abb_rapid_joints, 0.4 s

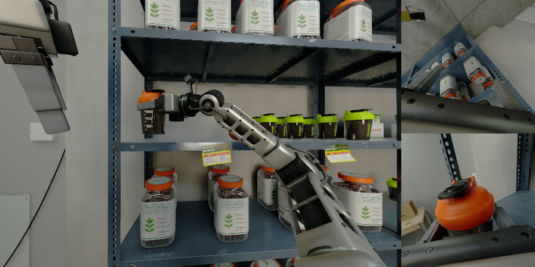R joints 140 69 -94 99 -94 44 25, 510 -303 1402, 95 30 -2, 30 -95 1, 82. L joints 154 -5 -108 46 -33 94 139, 391 -80 1353, 31 -29 -91, 94 -5 33, 110. Torso joints 373. Camera 98 -68 1320, 65 -76 0, -76 -65 0
T_ROB_R: MoveAbsJ [140.0,69.3,-94.0,99.5,-94.1,44.0,24.7], vmax, fine, tool0;
T_ROB_R: g_MoveTo 81.8;
T_ROB_L: MoveAbsJ [153.9,-4.7,-108.0,45.6,-32.5,94.3,139.4], vmax, fine, tool0;
T_ROB_L: g_MoveTo 110.0;
Set_torso [373.1];

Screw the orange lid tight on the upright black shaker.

T_ROB_R: MoveAbsJ [139.7,71.7,-97.8,92.2,-98.6,42.8,21.7], vmax, fine, tool0;
T_ROB_R: g_MoveTo 72.1;
